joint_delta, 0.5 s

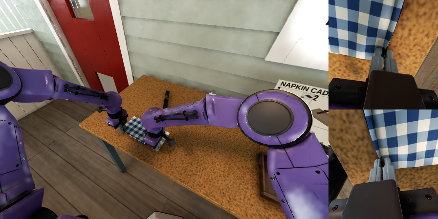R joints 123 -15 48 84 -25 -62 14, 426 104 14, 0 0 -100, 95 -32 0, 7. L joints 140 27 8 103 -27 -50 -76, 497 310 14, 0 0 -100, -95 32 0, 8. Torso joints 655. Base. Camera 128 13 574, 70 12 -70, 17 -99 0

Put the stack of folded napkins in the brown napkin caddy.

R502505502496505491497495 L500499504492507490500492 B500500500
